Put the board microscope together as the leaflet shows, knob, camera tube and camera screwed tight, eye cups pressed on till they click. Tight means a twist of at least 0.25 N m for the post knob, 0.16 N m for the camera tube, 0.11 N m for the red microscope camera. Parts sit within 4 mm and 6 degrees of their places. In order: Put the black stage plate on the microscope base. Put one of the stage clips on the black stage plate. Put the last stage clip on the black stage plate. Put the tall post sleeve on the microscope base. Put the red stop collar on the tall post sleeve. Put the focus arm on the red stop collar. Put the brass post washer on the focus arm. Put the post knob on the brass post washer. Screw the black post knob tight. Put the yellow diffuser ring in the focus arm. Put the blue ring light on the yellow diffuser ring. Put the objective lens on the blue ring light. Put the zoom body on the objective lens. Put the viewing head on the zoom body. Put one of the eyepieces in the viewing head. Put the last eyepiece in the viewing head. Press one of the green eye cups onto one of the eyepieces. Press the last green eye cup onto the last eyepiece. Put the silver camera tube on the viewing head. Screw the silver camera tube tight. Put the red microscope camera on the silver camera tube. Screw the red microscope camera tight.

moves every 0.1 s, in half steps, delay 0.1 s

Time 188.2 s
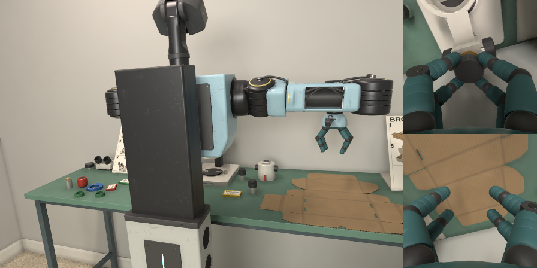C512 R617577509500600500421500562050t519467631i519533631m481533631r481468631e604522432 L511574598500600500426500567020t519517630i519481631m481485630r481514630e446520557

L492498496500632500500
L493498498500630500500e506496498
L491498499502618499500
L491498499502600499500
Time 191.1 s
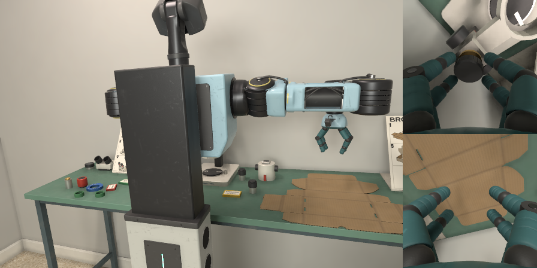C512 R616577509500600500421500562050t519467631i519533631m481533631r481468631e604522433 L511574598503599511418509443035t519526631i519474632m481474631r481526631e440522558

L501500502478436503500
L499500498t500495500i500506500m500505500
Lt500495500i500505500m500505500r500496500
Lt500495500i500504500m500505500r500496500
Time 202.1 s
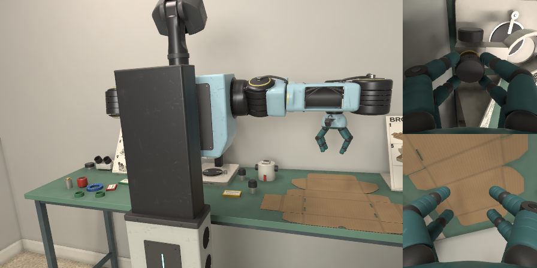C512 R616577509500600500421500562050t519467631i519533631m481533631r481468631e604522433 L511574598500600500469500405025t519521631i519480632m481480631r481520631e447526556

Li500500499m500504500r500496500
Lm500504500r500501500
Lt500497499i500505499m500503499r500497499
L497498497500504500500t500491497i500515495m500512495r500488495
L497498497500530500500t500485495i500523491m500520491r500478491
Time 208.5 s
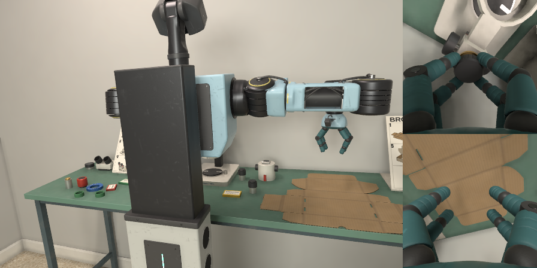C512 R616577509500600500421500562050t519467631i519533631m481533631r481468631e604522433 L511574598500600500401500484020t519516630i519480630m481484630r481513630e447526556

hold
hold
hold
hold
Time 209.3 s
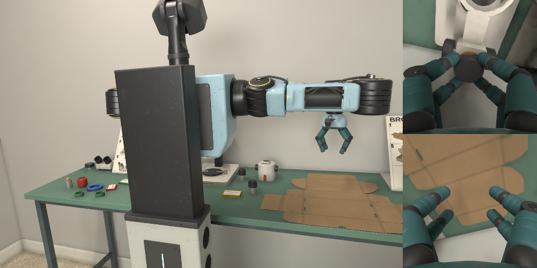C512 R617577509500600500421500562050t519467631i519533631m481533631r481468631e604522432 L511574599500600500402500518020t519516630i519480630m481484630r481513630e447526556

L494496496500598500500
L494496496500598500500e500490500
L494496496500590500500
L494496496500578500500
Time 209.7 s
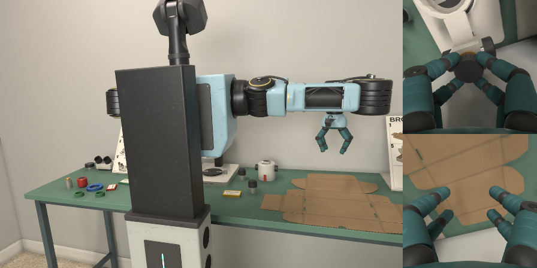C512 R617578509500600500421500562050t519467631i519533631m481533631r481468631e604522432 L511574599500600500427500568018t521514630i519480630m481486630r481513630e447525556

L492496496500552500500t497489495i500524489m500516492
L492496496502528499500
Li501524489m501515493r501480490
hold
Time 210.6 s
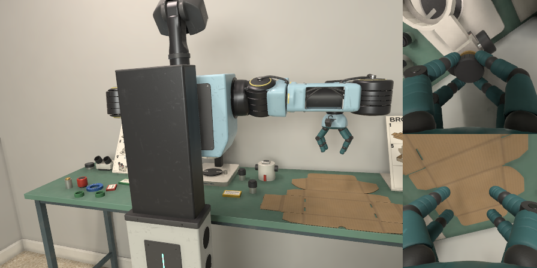C512 R617578509500600500421500562050t519467631i519533631m481533631r481468631e604522432 L512574599500600500446500584017t522514629i519480630m481487629r481513630e447525556

Lt499503500i500497500m500497500r500504500
Lt499505500i500495500m500495500r500505500
Lt499512501i500491500m500488501r500513501
Lt498513501i500491500m500486501r500515501
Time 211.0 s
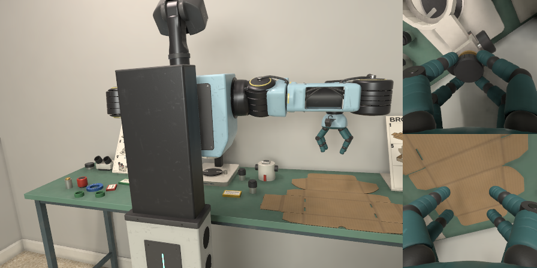C512 R617578509500600500421500562050t519467631i519533631m481533631r481468631e604522432 L511574599500600500446500584024t522517629i519477631m481484630r481516630e447525556

Lt497509502i500497501m500487501
Lt498503500i500501500m500492500r500505500
Lt499499500m500499500r500500501
Lm500502500r500498500
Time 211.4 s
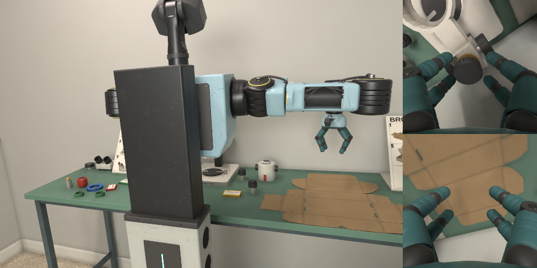C512 R616577509500600500421500562050t519467631i519533631m481533631r481468631e604522433 L510574598500600500446500584042t519528631i519471631m481470631r481529631e446525556

Lm500503500
hold
hold
L497496497
L497480499
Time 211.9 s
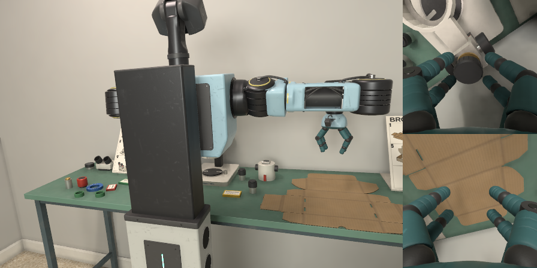C512 R616577509500600500421500562050t519467631i519533631m481533631r481468631e604522433 L511574598500600500446500584039t519527631i519472631m481472631r481527631e447525556

L497460499
L497446497
L497446497
L497462497
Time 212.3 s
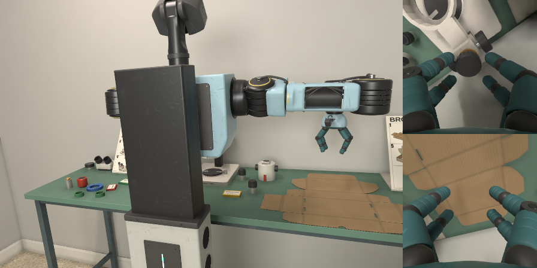C512 R617577509500600500421500562050t519467631i519533631m481533631r481468631e604522433 L511569598500600500446500584039t519527631i519472631m481472631r481527631e447522556

hold
hold
hold
L487490485
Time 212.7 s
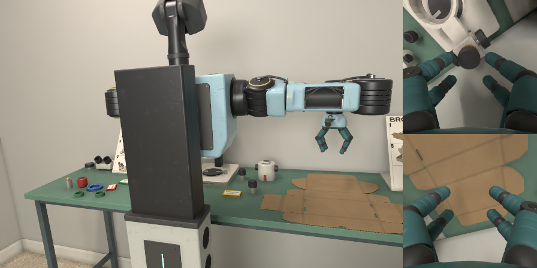C512 R616577509500600500421500562050t519467631i519533631m481533631r481468631e604522433 L511564598500600500446500584039t519527631i519472631m481472631r481527631e447520556

L478482472
L465472457
L460468450
L461470454e448494509
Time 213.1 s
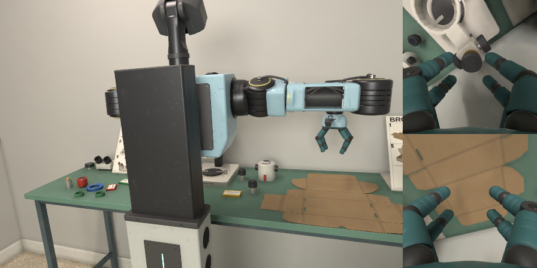C512 R617577509500600500421500562050t519467631i519533631m481533631r481468631e604522433 L508562594500600501446499584039t519527631i519472631m481472631r481527631e442521558

L470478461
L482488477
L490494489
hold
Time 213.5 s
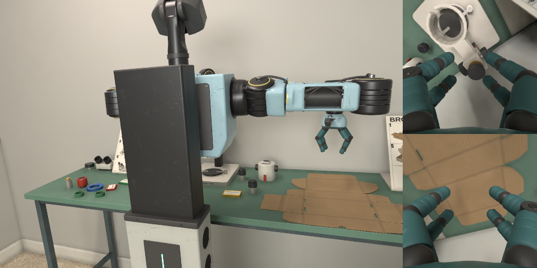C512 R616577509500600500421500562050t519467631i519533631m481533631r481468631e604522433 L503557588500600501446499584039t519527631i519472631m481472631r481527631e434520559

hold
hold
B498503500
B492512500
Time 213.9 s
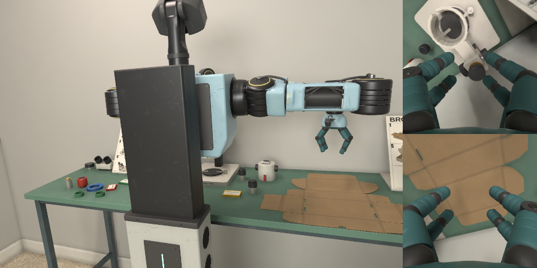C512 R616577509500600500421500562050t519467631i519533631m481533631r481468631e604522433 L503557587500600500446500584039t519527631i519472631m481472631r481527631e433520559

B485524499
B478536499
B472545499
B469549499
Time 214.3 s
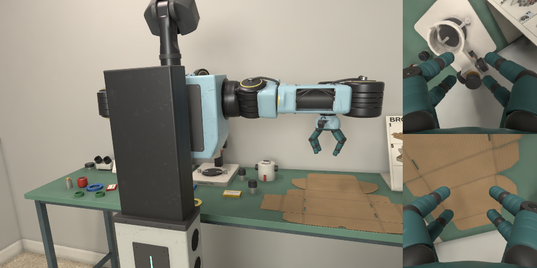C512 R607578506500600500421500562050t519467631i519533631m481533631r481468631e593522429 L493557585499600500446500584039t519527631i519472631m481472631r481527631e422520557

B469549498
B471546498
B476539499
B482529499
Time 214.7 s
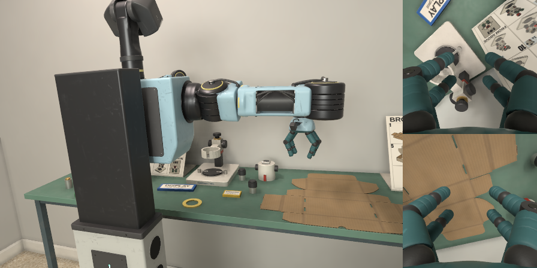C512 R582577499500600500422500562050t519467631i519533631m481533631r481468631e569522423 L468557579500600500447500584039t519527631i519472631m481472631r481527631e400520551

B490517500
hold
hold
hold
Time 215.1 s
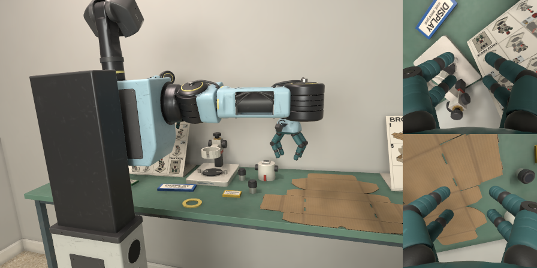C512 R571577497501600500422500562050t519467631i519533631m481533631r481468631e560522422 L458557577500600500447500585039t519527631i519472631m481472631r481527631e390520549

hold
hold
hold
hold
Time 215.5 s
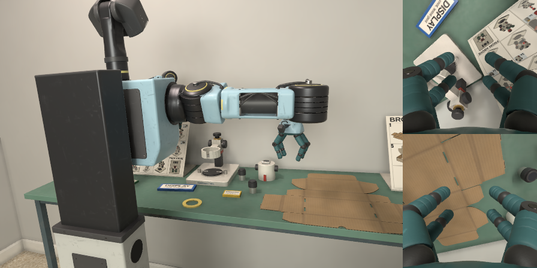C512 R573577497500600500422500562050t519467631i519533631m481533631r481468631e560522421 L460557577500600500447500585039t519527631i519472631m481472631r481527631e390520549

hold
hold
hold
hold
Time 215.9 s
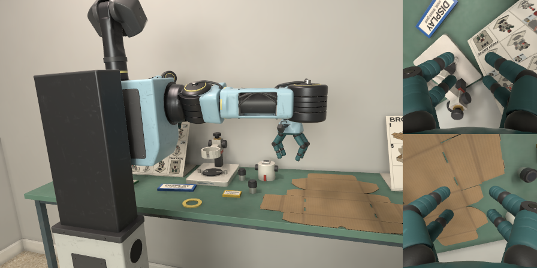C512 R573578497500600500422500562050t519467631i519533631m481533631r481468631e560522421 L460557577500600500447500585039t519527631i519472631m481472631r481527631e390520549

hold
R471506501500498500500t500499500i500501500m500501500r500499500 L477500493
R444516502t500498500i500502500m500502500r500497500 L455502486e453498504
R408524504500496500500 L426504477
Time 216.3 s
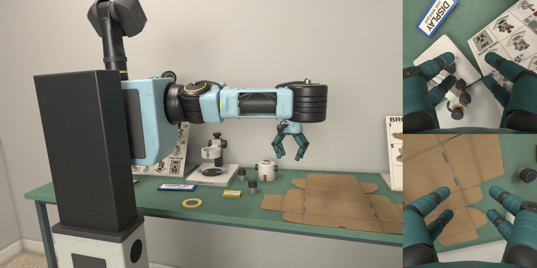C512 R572578497500600500422500562050t519467631i519533631m481533631r481467631e560522421 L459557576500600500447500585039t519527631i519472631m481472631r481527631e389520549

R386530505500494500500t500497500i500503500m500503500r500497500 L405504469
R371534506500492500500 L393506465
R367536507t500497500i500503500m500503500r500497500 L388506464
R369536507501494502500 L392508463
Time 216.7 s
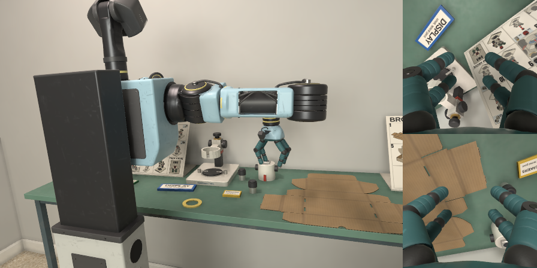C512 R554583499501600500420501559055t519464631i519535631m481535631r481465631e560522422 L444558572500600501446499584039t519527631i519472631m481472631r481527631e373521549

R370538509501492502500t500498500i500503500m500503500r500497500 L397506465
R367538507501492502500 L416506472
R367538507501492502500t500498500i500503500m500503500r500497500e510482598 L438504479e460504482
R367538507501494502500e504480617 L464502487e468496486
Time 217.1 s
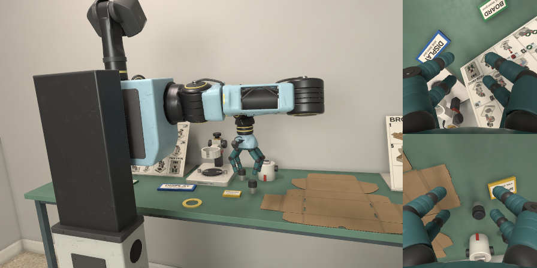C512 R531590500501600500417501556060t519462631i519538631m481538631r481462631e563520433 L427559566501600501447499584039t519527631i519472631m481472631r481527631e356523544

R372536508501494502500t500497500i500503500m500503500r500497500
R371536506501492502500
R369536507501492504500t500497500i500503500m500503500r500497500
R369538507501492504500
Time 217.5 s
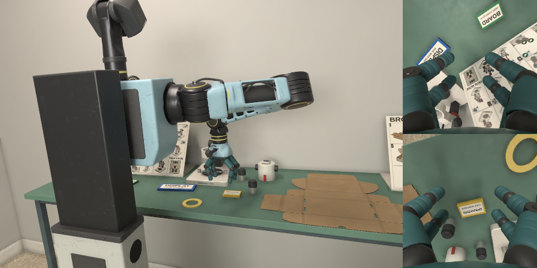C512 R508597502502600500415502553065t519459631i519540631m481541631r481459631e562517455 L422560565500600500447500585039t519527631i519472631m481472631r481527631e351523542

R374536507501494504500i500502500e440518639
R393530507501494502500e441522611
R419522504501496502500e451520578
R454512501e470512542
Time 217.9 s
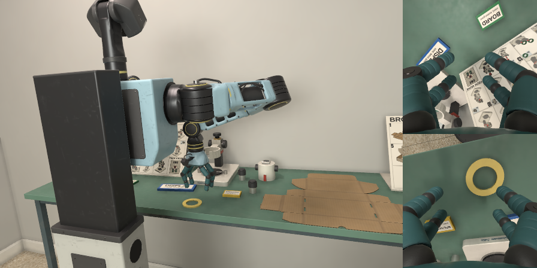C512 R486603503501600500413501549069t519458631i519542631m481542631r481458631e552520480 L422560565500600500447500585039t519527631i519472631m481472631r481527631e352523542

R478504499e489504517
hold
hold
hold
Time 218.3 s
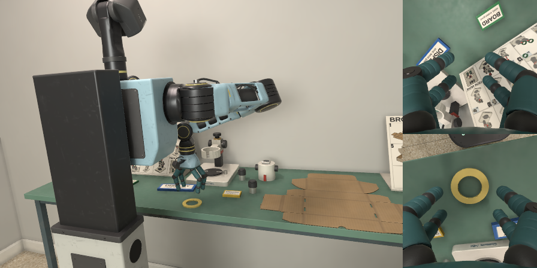C512 R480605504501600500412501548069t519458631i519542631m481542631r481458631e548522485 L422560565500600500447500585039t519527631i519472631m481472631r481527631e351523542

hold
hold
hold
L501500497
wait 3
R504520499
R504538499
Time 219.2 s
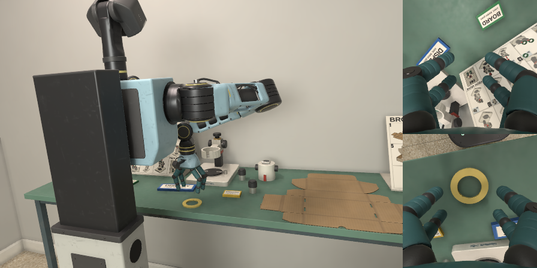C512 R480605504500600500412500548069t519458631i519542631m481542631r481458631e548522485 L422560565500600500447500585039t519527631i519472631m481472631r481527631e352523542

R504554499
R501558497
R501552497
R501540497
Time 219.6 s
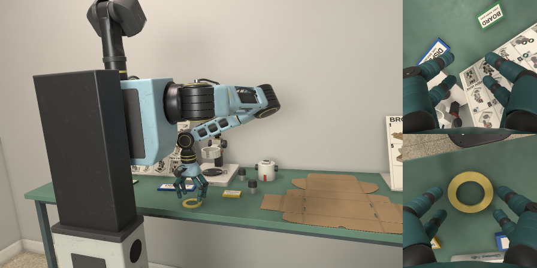C512 R480614504500600500412500548069t519458631i519542631m481542631r481458631e547526486 L422560565500600500447500585039t519527631i519472631m481472631r481527631e352523542

R501524497
hold
hold
hold
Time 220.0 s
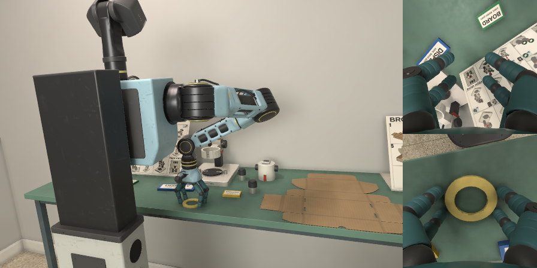C512 R481619504500600500412500548069t519458631i519542631m481542631r481458631e547530486 L422560565500600500447500585039t519527631i519472631m481472631r481527631e352523542

Rt500506500i500494500m500494500r500507500
Rt500513500i500488500m500487500r500513500
Ri500488500
Rt500503500i500496500m500497500r500503500
Rt500503499i500493499m500493499r500507499
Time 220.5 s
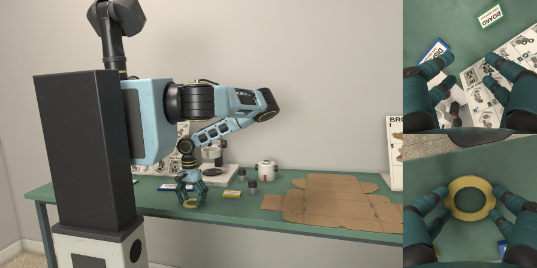C512 R481618504500600500412500548055t519465631i519537631m481536631r481464631e547529486 L422560565500600500447500585039t519527631i519472631m481472631r481527631e352523542

Rt500507499i500489498m500489498r500511498
Rt500508499i500487498m500487498r500513498
Rt500508499i500487498m500488498r500513498 L501498497
Rt500508499i500487498m500488498r500514498
Rt500509499i500486498m500486498r500515498
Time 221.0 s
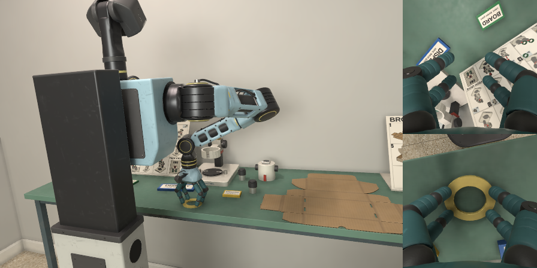C512 R481618504500600500412500548047t519469630i519532631m481531630r481468630e547529486 L422560565500600500447500585039t519527631i519472631m481472631r481527631e352523542

Ri500484497m500485497r500517497
Rt500511498i500483497m500484497r500518497
R499502498i500481496m500482496r500519496
R499496498t500512498i500480496m500481496r500521496
R499486498t500513497i500479495m500479495r500522495
R499470498t500514497i500477495m500478495r500523494
R499458498t500515497i500476494m500477494r500525493
R501452497t500516496i500475493m500475493r500526492
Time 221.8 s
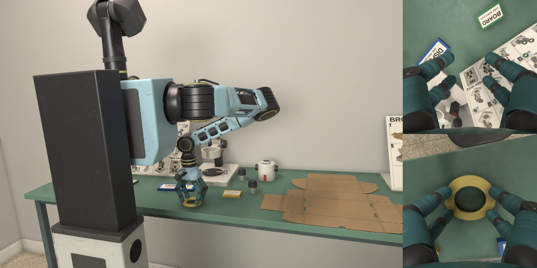C512 R480616504500600500412500548047t519469630i519532631m481531631r481468631e547528486 L422560565500600500447500585039t519527631i519472631m481472631r481527631e352523542

R501452497i500473492m500474492r500527492e507470496
R499466498t499517496i500472492m500473492r500529492
Rt499518495i500471491m500471491r500530490
Rt499519495i500469490m500470490r500531490
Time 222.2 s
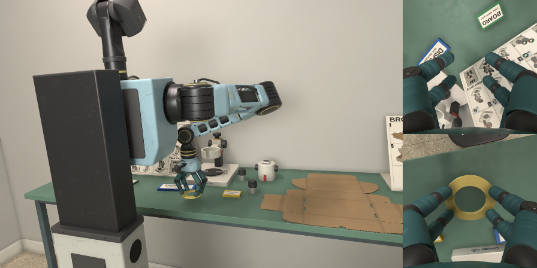C512 R481608504500600500412500548046t519470630i519532631m481531631r481468631e548524485 L422560565500600500447500585039t519527631i519472631m481472631r481527631e352523542

Rt499520495i500468490m500469490r500532489
Rt499521494i500467489m500468489r500533488
R499494498
R501474502
R503450509500498500500
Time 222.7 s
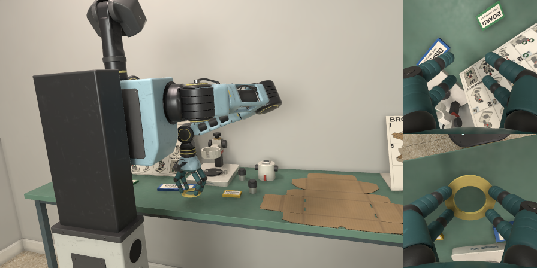C512 R480607504500600500412500548046t519470630i519532631m481531631r481468631e548523485 L422560565500600500447500585039t519527631i519472631m481472631r481527631e352523542

R511430532
R519422555500496500500
R525422574500494500500
R527424584500492500500
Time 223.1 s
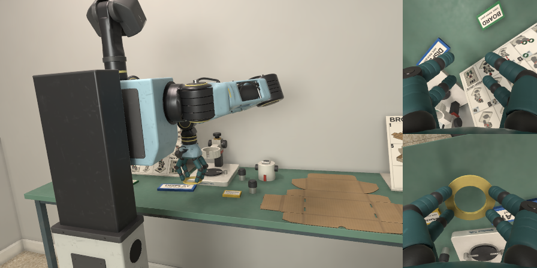C512 R483595510500600500412500547046t519470630i519532631m481531631r481468631e550518483 L422560565500600500447500585039t519527631i519472631m481472631r481527631e352523542

R528428588e493466504
R528432590500494500500e487466511
R530440593502494499500
R532446599502492499500 L499498498
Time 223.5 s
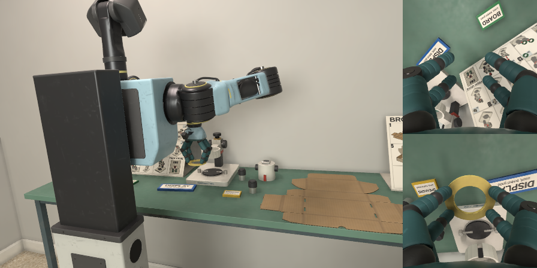C512 R488582527500600500410500543046t519470630i519532631m481531631r481469631e549511483 L422560565500600500447500585039t519527631i519472631m481472631r481527631e352523542

R533458603502492499500
R534466605502492499500
R534480607502494499500
R535488609502494499500e457502542
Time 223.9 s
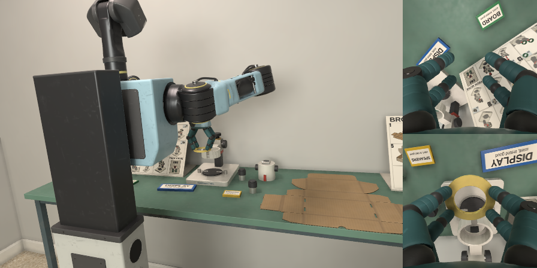C512 R494575545500600499408500538046t519470630i519532631m481531631r481469631e545509488 L422560565500600500447500585039t519527631i519472631m481472631r481527631e352523542

R535498609504494499500
R534504605504494499500
R530508587504494499500
R523506566
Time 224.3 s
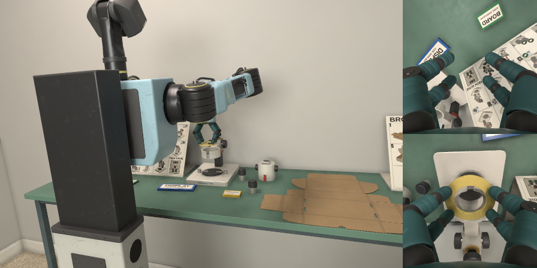C512 R500574565499600499406500535046t519470630i519532631m481531631r481469631e537511496 L422560565500600500447500585039t519527631i519472631m481472631r481527631e352523542

R515504537
R507502514
hold
hold
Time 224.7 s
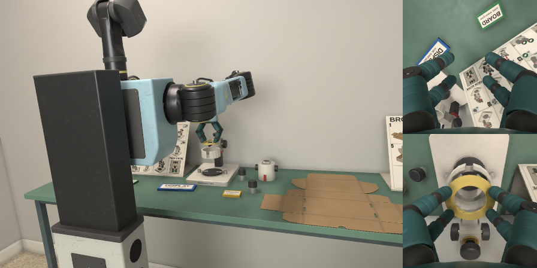C512 R502575572500600500406500534046t519470630i519532631m481531631r481469631e531513500 L422560565500600500447500585039t519527631i519472631m481472631r481527631e352523542

hold
R502520499
R502538499
R502546499
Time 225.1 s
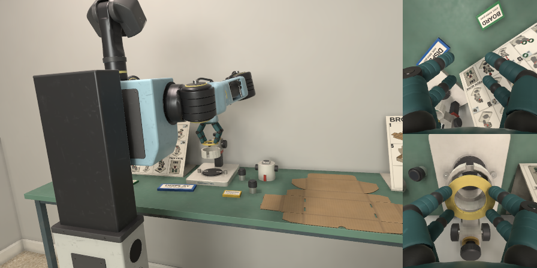C512 R502577572500600501406500534046t519470630i519532631m481531631r481469631e531513500 L422560565500600500447500585039t519527631i519472631m481472631r481527631e352523542

R501540497
R501524497
hold
hold
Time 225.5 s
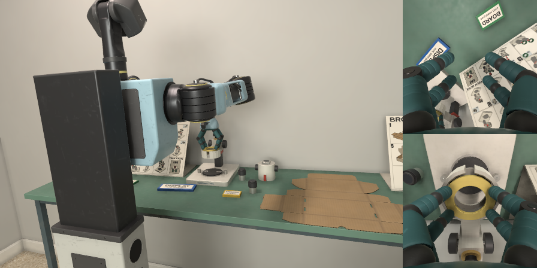C512 R502583572500600500406500534046t519470630i519532631m481531631r481469631e531517501 L422560565500600500447500585039t519527631i519472631m481472631r481527631e352523542

hold
Rt499520494i500468489m500468489r500532489
Rt499513497i500477494m500477494r500523494
Rt499500500i500495499m500495499r500505499
Rt500491500i500508500m500508500r500492500
Rt500489500i500510500m500510500r500490500
Rt500489500i500511500m500512500r500488500
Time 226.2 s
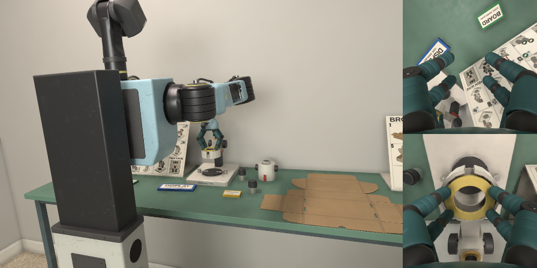C512 R502583572500600501406500534051t519466631i519533631m481533631r481467631e531517501 L422560565500600500447500585039t519527631i519472631m481472631r481527631e352523542

Rt500495500i500506500m500507500r500494500
Ri500502500m500502500
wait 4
R499496496
R499480496e496486501
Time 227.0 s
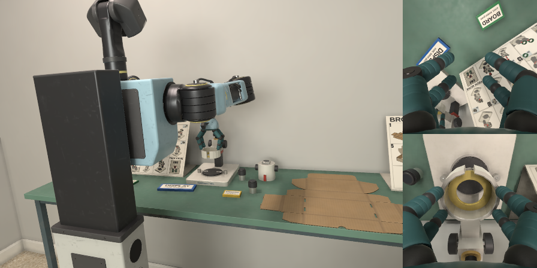C512 R502583572500600501406500534067t519458631i519541631m481541631r481458631e531517501 L422560565500600500447500585039t519527631i519472631m481472631r481527631e352523542

R501460497
R501448497
R501448497
R501464496
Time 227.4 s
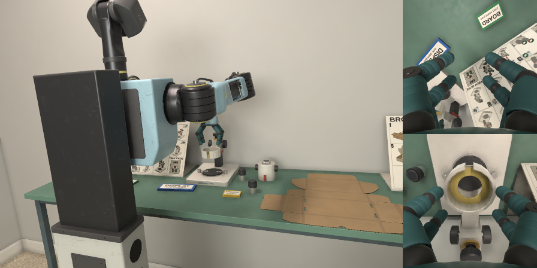C512 R502577572500600501406500534067t519458631i519541631m481541631r481458631e531514501 L422560565500600500447500585039t519527631i519472631m481472631r481527631e352523542

hold
hold
hold
R477502482500508500500
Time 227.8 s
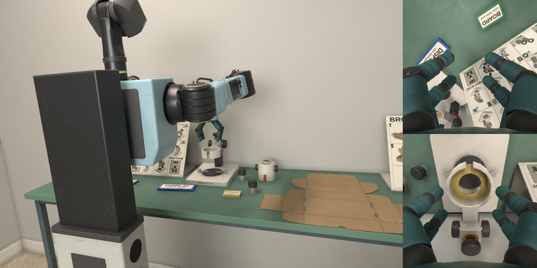C512 R502574572500600501406500534067t519458631i519541631m481541631r481458631e531512500 L422560565500600500447500585039t519527631i519472631m481472631r481527631e352523542

R455504467500516500500t500499500i500501500m500501500r500499500
R425508447500528500500
R408512434498534501500i500502500m500502500r500498500e499490498
R394514426498540501500e492490503
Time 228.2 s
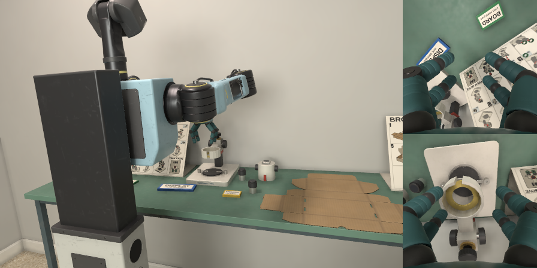C512 R493575566500600501410500544068t519458631i519542631m481542631r481458631e532512500 L422560565500600500447500585039t519527631i519472631m481472631r481527631e352523542

R392514425499540503500t500498500i500502500m500502500r500498500e486488507
R391514423499540503500
R394516424499540503500i500502500m500502500
R400524429498538501500r500499500
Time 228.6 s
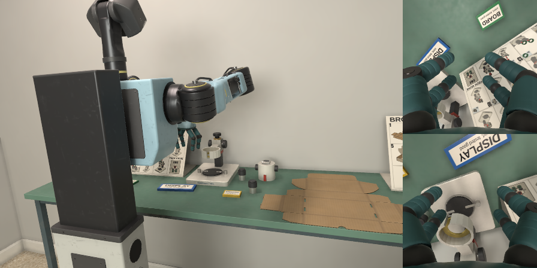C512 R474577553500600501424500565071t519456631i519543631m481543631r481456631e530510501 L422560565500600500447500585039t519527631i519472631m481472631r481527631e352523542

R411532437498534501500
R438544456498524501500
R466546476501512502500
R488534489
